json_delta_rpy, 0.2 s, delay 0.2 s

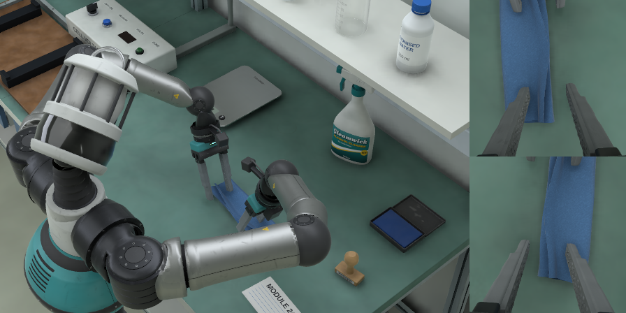R 402 -11 30, -6 37 -93, 99 -6 -9, 46. L 407 114 30, -11 -41 -90, -99 6 9, 46. Camera -339 -921 1412, 43 56 -71, 78 -63 -2

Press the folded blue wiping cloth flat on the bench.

{"right": {"position": {"x": -8.4, "y": -2.7, "z": -3.2}, "rotation": {"roll": -0.6, "pitch": -0.1, "yaw": 0.0}}, "left": {"position": {"x": -7.6, "y": 3.7, "z": -2.8}, "rotation": {"roll": 0.7, "pitch": 0.1, "yaw": -0.3}}}
